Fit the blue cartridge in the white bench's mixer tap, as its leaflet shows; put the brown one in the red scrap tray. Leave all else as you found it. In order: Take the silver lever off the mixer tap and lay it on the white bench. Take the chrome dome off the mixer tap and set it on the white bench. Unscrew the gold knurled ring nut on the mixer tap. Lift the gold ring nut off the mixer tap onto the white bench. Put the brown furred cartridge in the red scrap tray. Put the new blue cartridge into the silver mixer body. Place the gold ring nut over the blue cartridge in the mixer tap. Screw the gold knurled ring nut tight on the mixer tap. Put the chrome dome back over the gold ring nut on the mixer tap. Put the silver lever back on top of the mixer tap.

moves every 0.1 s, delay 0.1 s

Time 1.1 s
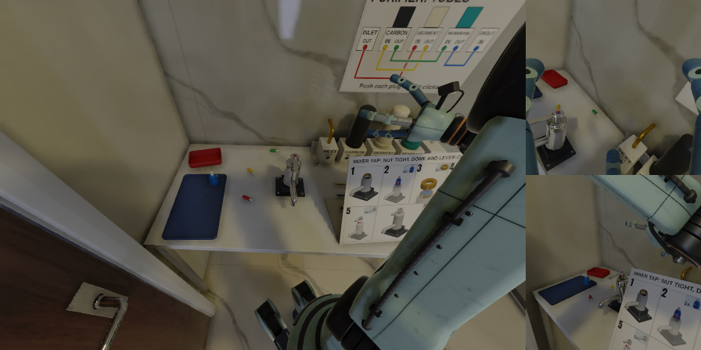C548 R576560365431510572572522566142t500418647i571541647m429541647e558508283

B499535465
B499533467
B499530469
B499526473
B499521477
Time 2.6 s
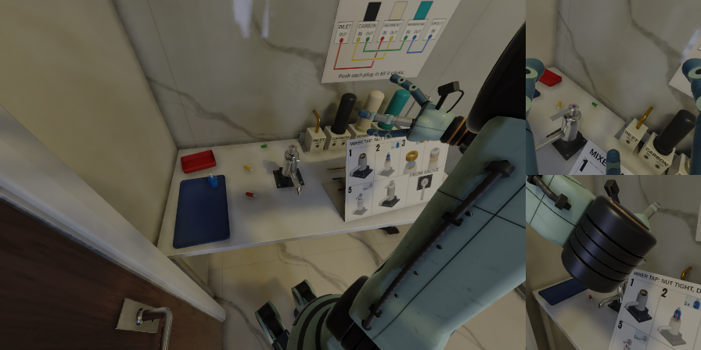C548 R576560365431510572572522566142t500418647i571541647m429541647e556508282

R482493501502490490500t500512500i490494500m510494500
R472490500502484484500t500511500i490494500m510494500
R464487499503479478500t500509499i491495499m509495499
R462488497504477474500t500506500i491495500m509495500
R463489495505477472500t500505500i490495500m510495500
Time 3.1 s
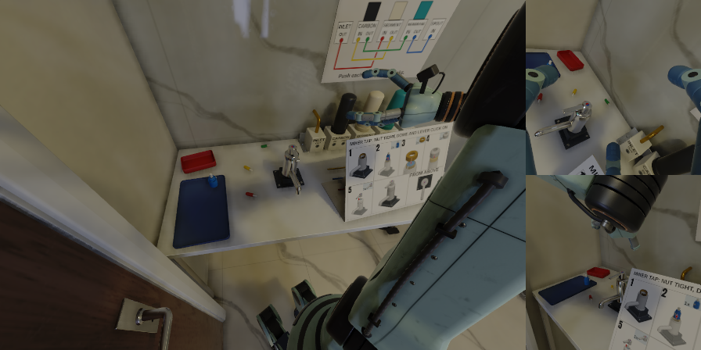C548 R562556364419529552554500584117t500433647i558533647m442533647e552507280

R466491494506477471500t500505500i490494500m510494500
R470494493506478471500t500507500i490494500m510494500
R474496493506479470500t500508500i490494500m510494500
R477497495508480469500t500508500i490494500m510494500
R482500497509481470500t500508500i490494500m510494500
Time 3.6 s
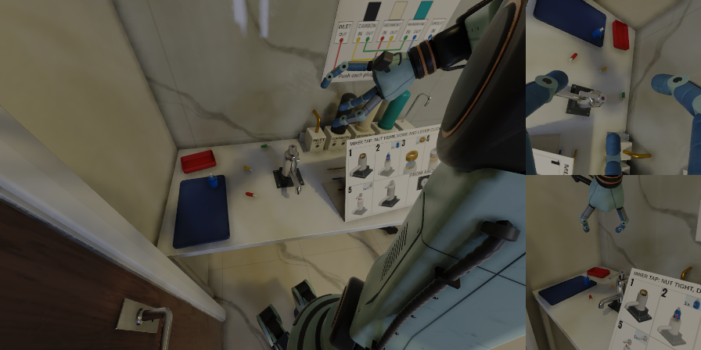C548 R546554360431568525505471595088t500443647i543525647m457525647e542506272

R485504500510482469500t500508500i490494500m510494500
R489511506512483469500t500509500i496497500m504497500
R491519510514483470500t500511500i495497500m505497500
R490533514514483472500t500512500
R489546517513483475500t500503500i494497499m506497499
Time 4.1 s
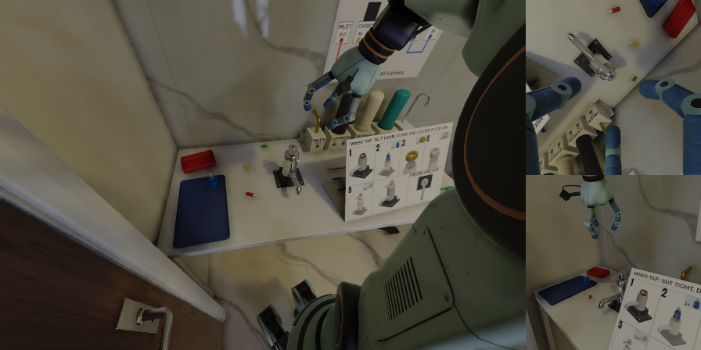C548 R540561363471592527453462580062t500457647i533518647m467518647e538505262

R488553516510482480500t500514496i480489493m520489493
R487556514506481484500t500505499i494497498m506497498
R486552516502479485500t500516496i486492495m514492495
R487544520500477486500t500497502i511506503m489506503
R491526520498480489500
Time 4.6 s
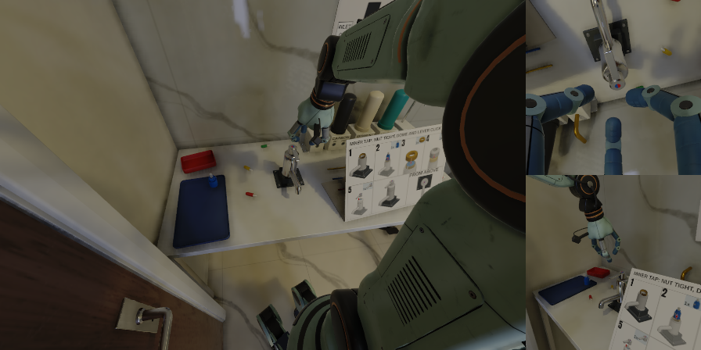C548 R533589372492594533416476549030t500472644i518510643m482510643e541505267

R496510517498485492500
R498501509499492496500
R500500502
hold
hold
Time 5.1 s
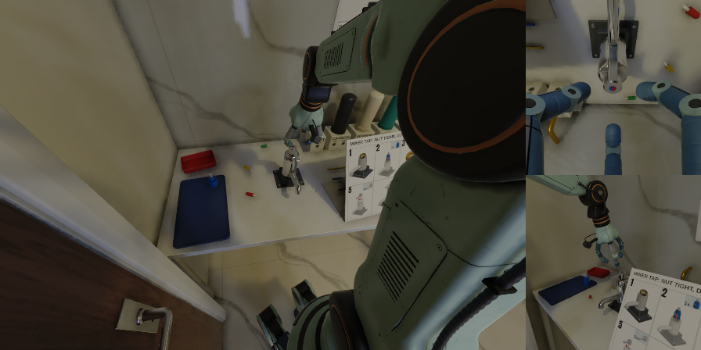C548 R531593378496596529406486532053t500465647i530517646m470517646e540507277

R499508513493500499500
R497518526486500498500
R497531528481500498500
R498538521480501498500
R499530511487501498500
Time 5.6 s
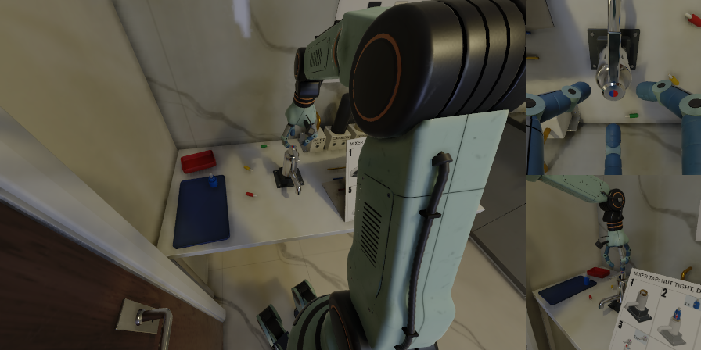C548 R530603386499600507406496535053t500465647i530517646m470517646e539514295

R500519503
R500512499
R500509499t500506500i496498501m504498501
R500506500t500512500i490495501m510495501
R500503500t500512500i490494500m510494500
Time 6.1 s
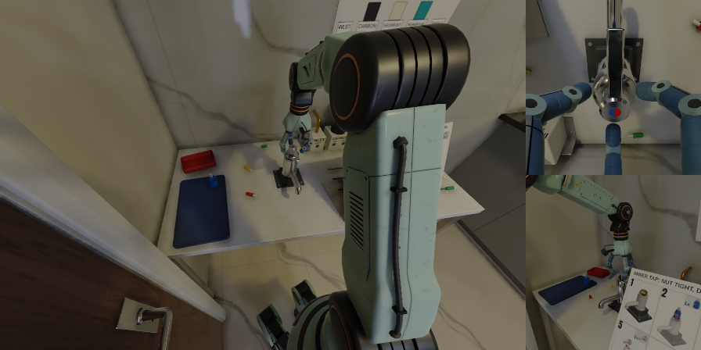C548 R530612388500600500407500536049t500468647i529517647m471517647e538520307

Rt500512500i489493500m511493500
Rt500511500i489493500m511493500
Rt500508496i489494495m511494495
Rt500519489i474486483m525486483
Rt500530479i463479467m537479467
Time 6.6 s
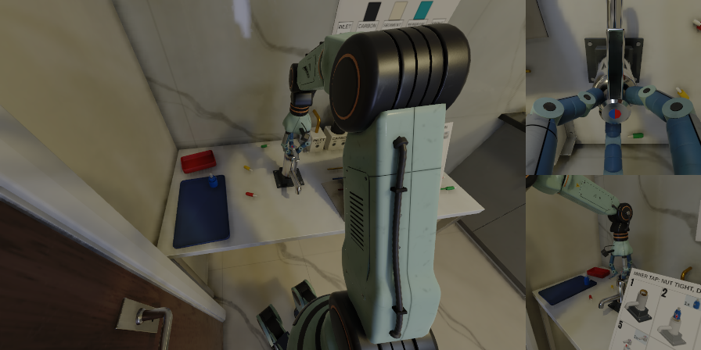C548 R530612388500600500407500536026t500480647i519511648m481511648e538520307

Rt500531479i462478466m538479467
Rt500530480i462479468
Rm537480469
R500496500
hold
R500496500
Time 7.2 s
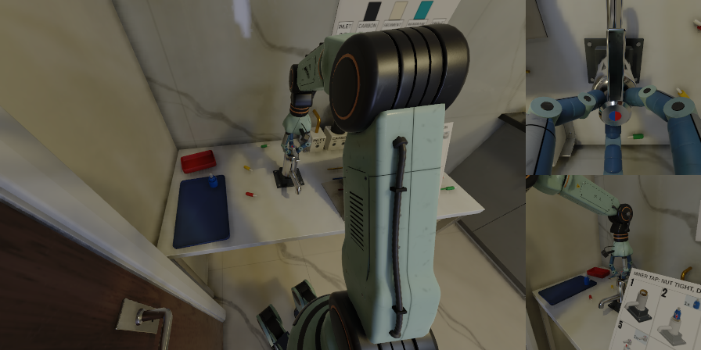C548 R530612388500600500407500535023t500482645i518510646m482510646e538520307

hold
hold
R500498500
R500495500
R500487500
R500480500
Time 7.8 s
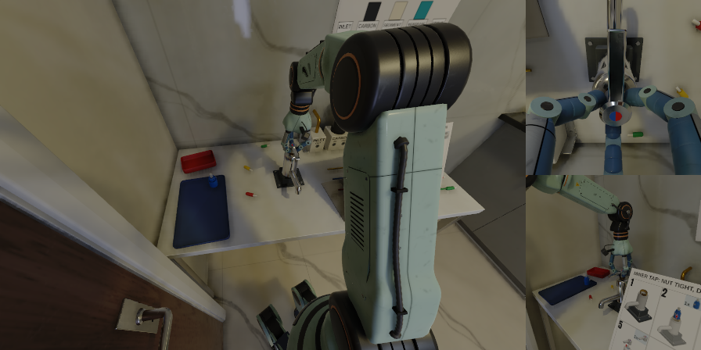C548 R530611388500600500407500536023t500482645i518511646m482510646e538520306

R500485500
hold
hold
R500500500
hold
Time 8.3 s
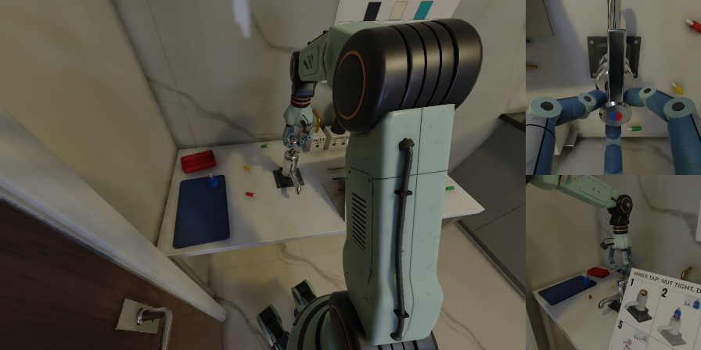C548 R530605388500600500407500536023t500482645i518511646m482510646e538519305

hold
hold
R500502500
Rt500528482i463478468
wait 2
R495496493501500500500
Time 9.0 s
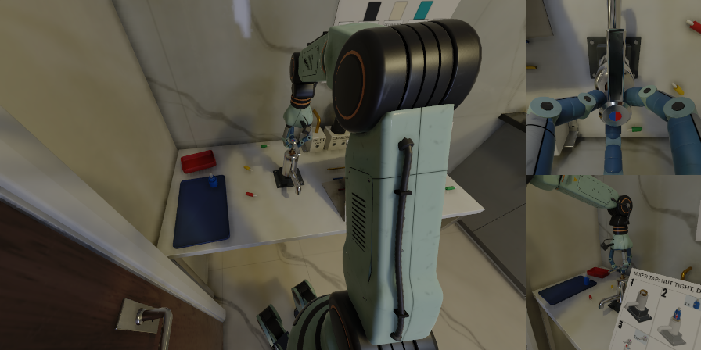C548 R530606388500600500407500536023t500482645i518510646m482510646e538519305

R488495485504500501500
R480506474511500503500
R474520466517500504500
R473530464518500505500
R474537466515500506500
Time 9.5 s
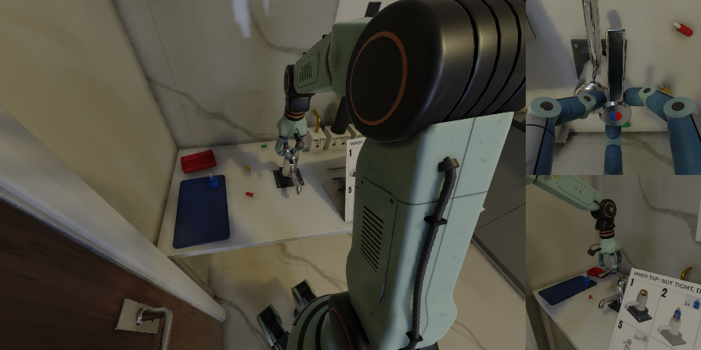C548 R522609378497599515407491535023t500482645i518510646m482510646e537512291

R476541470504500503500i462479467m537480468
R478543474492499499500
R481546480483499496500
R484549484480500495500
R490543490485500496500
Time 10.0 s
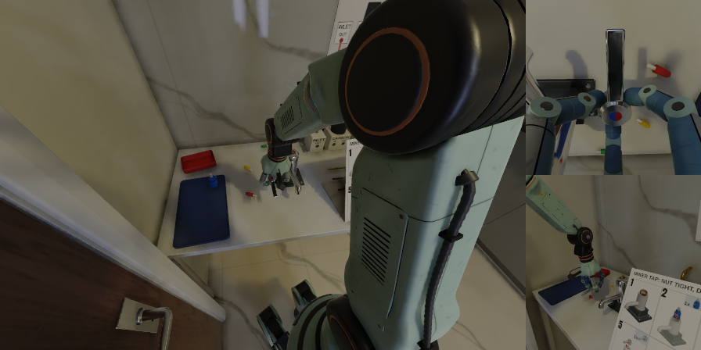C548 R510632363495599515407490534023t500482645i518510646m482510646e533513291

R495534495492500497500
R499524498497500499500
R500515499
R500511500
R500509500
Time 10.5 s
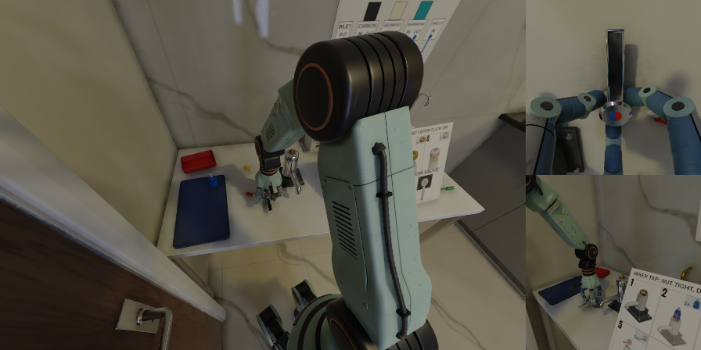C548 R507649359500600500406500535023t500482645i518510646m482510646e527522305

R500505500
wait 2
R500500500t500515492i478488487m521488487
R500499500t500499500i499500500m501500500
Rt500498500i501501500m499501500
Rt500496500i503502500m497502500
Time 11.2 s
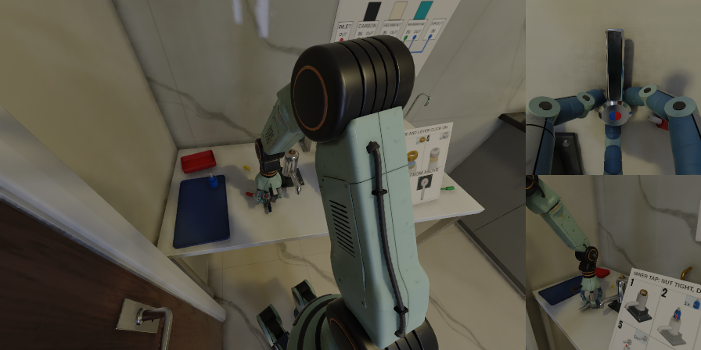C548 R507651359500600500406500535027t500480646i520511646m481511646e527522306

Rt500490500i508505500m492505500
Rt500486501i511507500m488507500
Rt500489501i509506500m491506500
Ri504503500m496503500
R500497500
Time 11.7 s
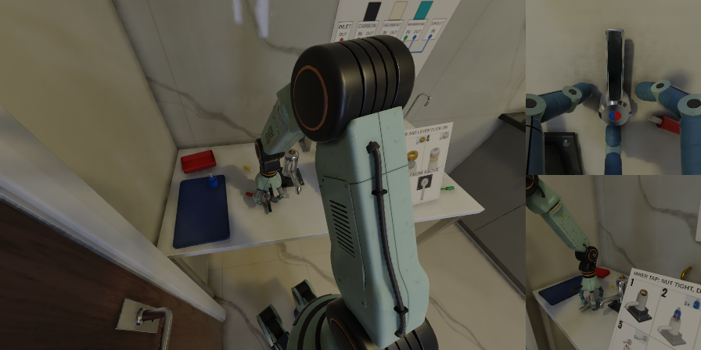C548 R507651359500600500406500535053t500466647i530517647m470517646e527522306

R500486500
R501472500501502500500
R503460502505512503500
R505452504510522506500t500493500i506504500m493503500
R508450507514529509500t500489500i509505500m490505500
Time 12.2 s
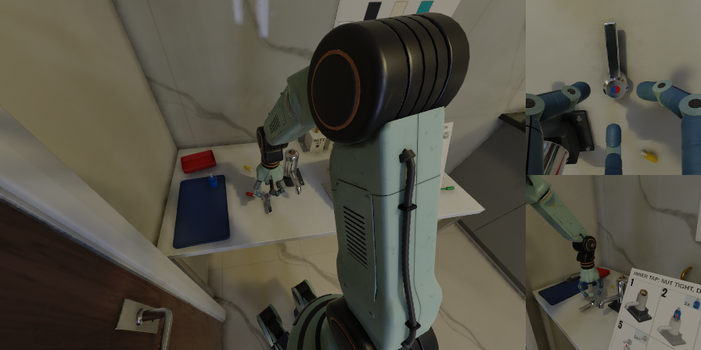C548 R508637360497600506412494547054t500465647i531518647m470518646e530517299

R511453512515533511500
R516456517511535511500
R519458522506537511500
R521464527497538508500
R523470532489537505500
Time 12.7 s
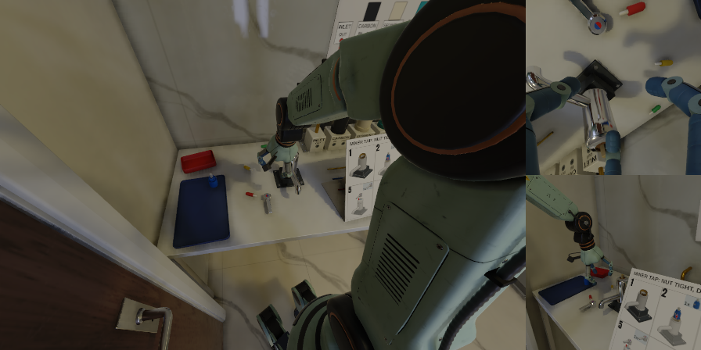C548 R515612370491595529462470587075t500454647i539523646m460523646e538508279

R527478537483535502500
R528489537480532500500
R523508531483527499500
R516524521490519499500
R508526510496509499500
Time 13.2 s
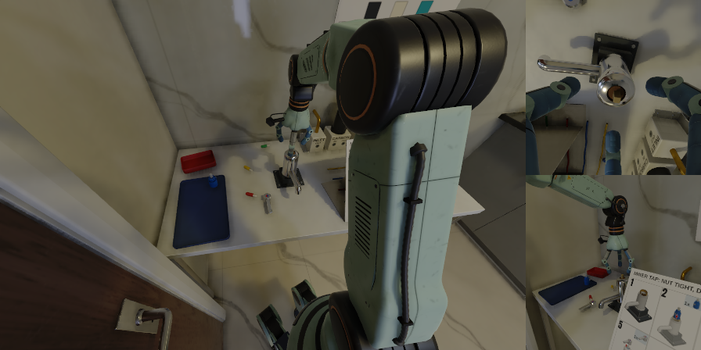C548 R529607387499600502520498598075t500454647i539523646m460523646e538517301

R501520502499502499500
R499518499
R500518499
R500516500500500500500
R500513500t500507500i494497500m506497500
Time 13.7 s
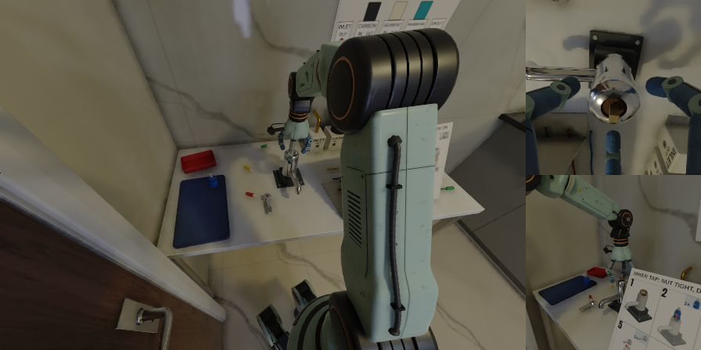C548 R530618388500600500525500597075t500454647i539523646m460523646e537521308

R500508500t500512500i490494500m510494500
R500503500t500512500i490494500m510494500
R500501500t500512500i490494500m510494500
Rt500504500
Rt500514495i483490493m516491494
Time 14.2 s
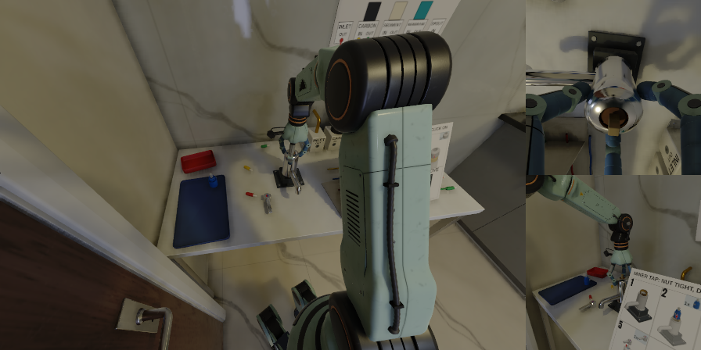C548 R530621388500600500525500597053t500466647i530518647m470517647e537522310

Rt500527488i468481482m531483483
Rt500535482i459476471m540478473
Ri460476472m539478474
hold
R500498500t500533483i460476473
R500495500
R500487501
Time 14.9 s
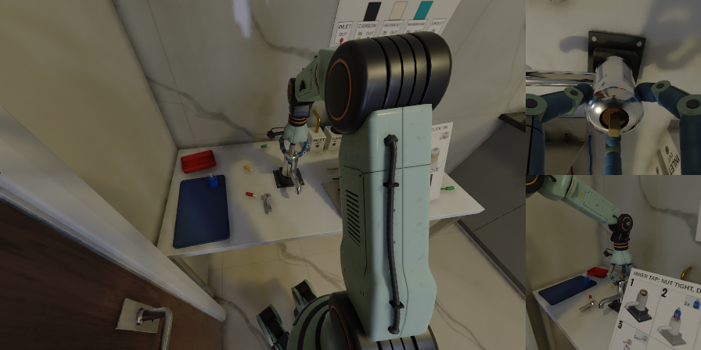C548 R530621388500600500525500597049t500468646i529517646m472516646e537522310

R500481500
R500478500
R500476500
R500478500
R500482500
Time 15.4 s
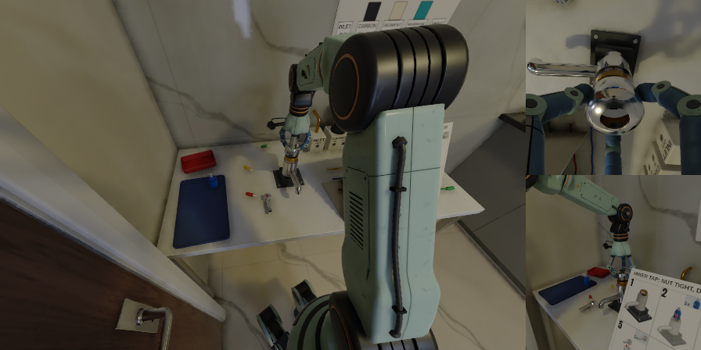C548 R530611388500600500525500597049t500468646i529518646m472516646e538520306

R500490500
hold
R500500500
hold
R498499501
R493494505502501500500
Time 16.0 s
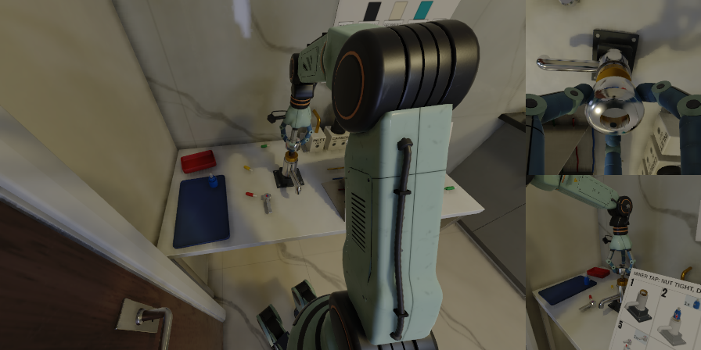C548 R530606388500600500525500597049t500468646i529518646m472516646e538519305

R485492511505501501500
R473503519513502503500t500532484i461474472m539479474
R465517525519503505500
R463529525521504507500
R466537523517504507500
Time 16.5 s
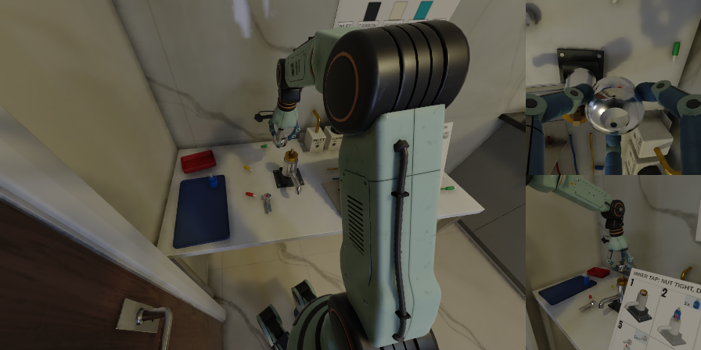C548 R517609398495598521529482594049t500468646i529517646m472516646e535519304

R470543521505504503500
R474547519492504500500
R480552517482504497500
R485553513478503495500
R492546508484502496500
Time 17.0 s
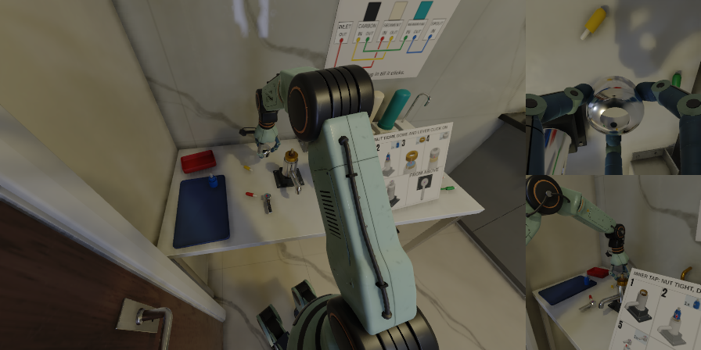C548 R503635408497599512537490593049t500468646i529517646m472516646e527534321

R497536503492502498500
R499523500497501499500
R499516500
R500511500
R500510500
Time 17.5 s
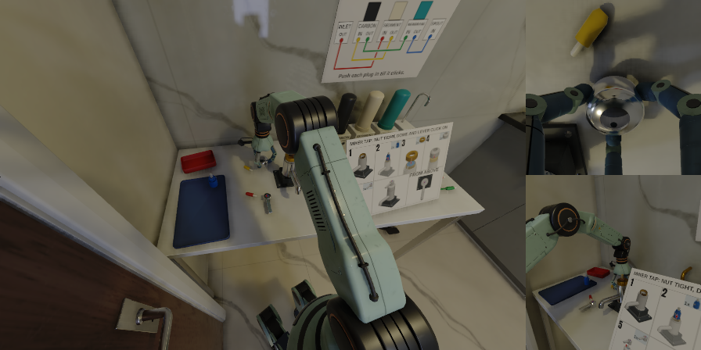C548 R501650409500600500538500592049t500468646i530517646m472516646e523551333

R500505500
Ri460476473m538479475
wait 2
R500501500t500523490i470482484m529484485
R500500500t500507498i490494497m509495497
R500500500t500499500i501500500m499500500
Rt500497500i502501500m497502500
Rt500495500i504502500m496503500
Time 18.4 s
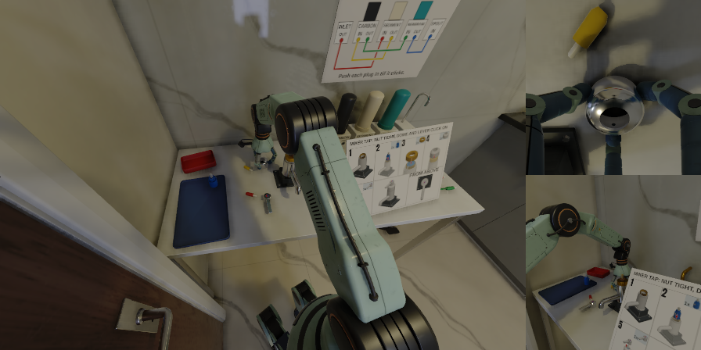C548 R501651409500600500538500592052t500467646i531517646m471517646e523552333

R500500500t500488500i510506500m489506500
hold
Ri505504500m493504501
Ri501501500
R500493500
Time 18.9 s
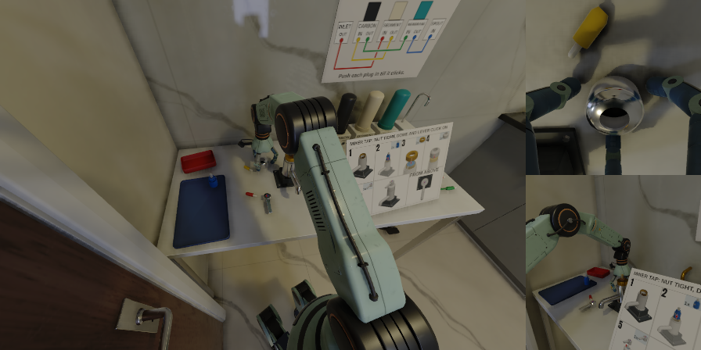C548 R501651409500600500538500592075t500454646i540523646m460523646e523552333

R500480500t500500501
R501467499502505501500
R502458498506516503500
R505456495510526506500t500503500i496498500m504498500
R508458493514531508500t500514497i482490496m518490496
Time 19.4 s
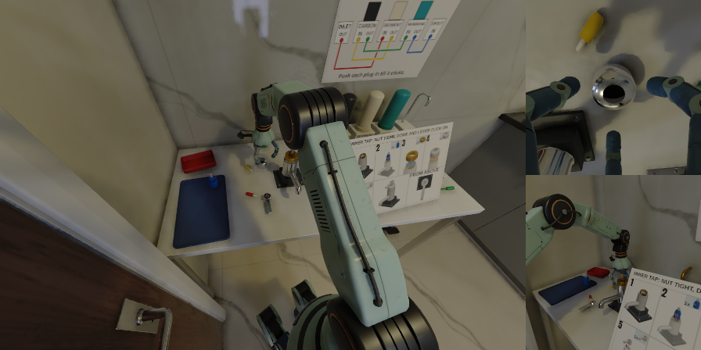C548 R501638409498600504548497587076t500454647i540523647m460524647e525544328

R510463491515533510500t500505499i495497499m506497499
R512465490513534512500t500500501i502501500m499500500
R514467489508535513500i507504502
R515468488503536513500t500497501
R517470487499536512500
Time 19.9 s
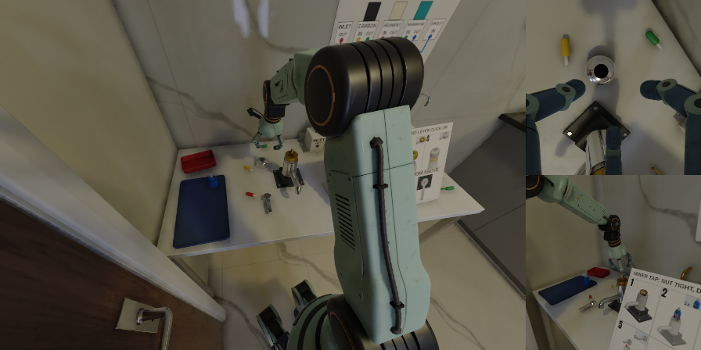C548 R507617405490594532592496540065t500459647i535520646m465520646e532522308

R519472486495537511500
R521475485491536509500
R524478484486536506500
R525486483483534504500
R528497481481534502500
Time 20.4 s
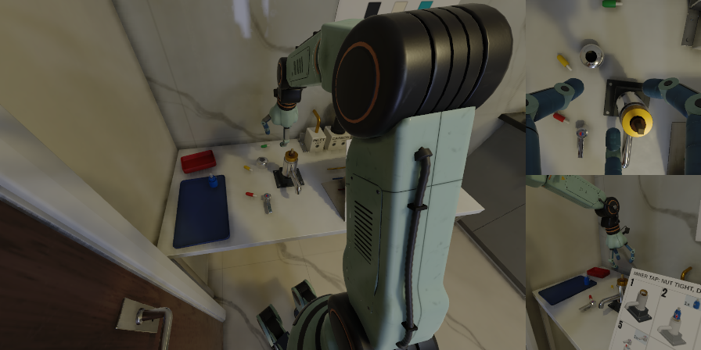C548 R518602396494596526595514470067t500458647i536521647m464521646e536516299

R526511483482531501500
R518527488486527500500
R509533494491520499500
R503529498496509499500
R500525499
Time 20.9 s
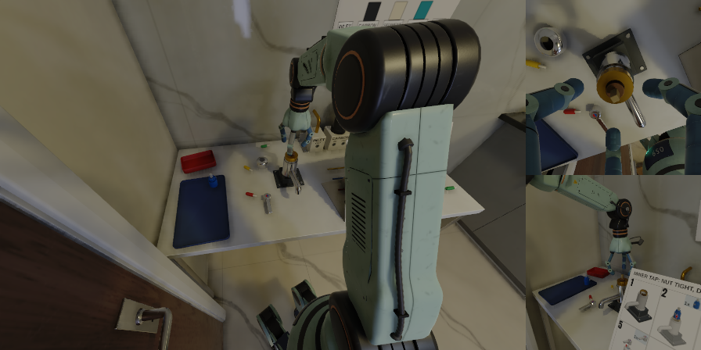C548 R530610388499600501565501424067t500458647i536521647m464521646e538520306

R500522500
R500517500t500511499i491494500m509495500
R500508500t500513499i490494500m510494500
R500502500t500513500i490494500m510494500
Rt500511500i490494500m510494500
